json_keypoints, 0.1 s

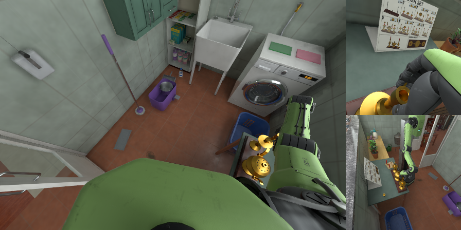R 427 -551 297, 3 1 -100, -93 -36 -3, 28, tips 14 23 124, 25 66 126, 5 66 125, -10 41 61. Base. Camera 114 11 932, 47 9 -88, 18 -98 0
{"arm": {"points": [424.0, -551.5, 417.3, 449.8, -542.0, 298.0, 404.8, -559.2, 296.7], "thumb": [13.7, 22.6, 124.3], "index": [24.8, 65.5, 125.7], "middle": [5.5, 66.3, 125.1], "ring": [-9.6, 40.6, 61.0]}, "base": [0.0, 0.0, 0.000]}

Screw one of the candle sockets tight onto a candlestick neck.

{"arm": {"points": [424.1, -552.0, 417.1, 453.6, -538.4, 298.0, 401.1, -563.3, 296.3], "thumb": [14.7, 16.6, 124.3], "index": [24.8, 74.5, 125.7], "middle": [5.5, 73.3, 125.1], "ring": [-9.6, 40.6, 61.3]}, "base": [0.1, -0.1, 0.000]}
